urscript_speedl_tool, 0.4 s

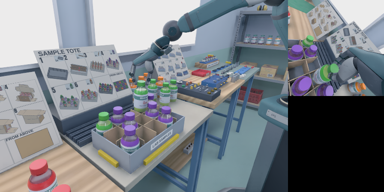R -6 224 720, 0 100 0, -99 0 16, 28, tips 16 24 124, 21 68 125, 4 67 125. Base. Camera 412, 1 37 93, 100 -3 0

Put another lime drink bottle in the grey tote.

speedl(in_tool([0.000, 0.000, 0.024, 0.00, 0.00, 0.00]), a=5)
rq_move(219)
set_thumb([0.000, 0.000, 0.000])
set_index([0.000, 0.000, 0.000])
set_middle([0.000, 0.000, 0.000])
set_base([0.000, 0.000, 0.000])
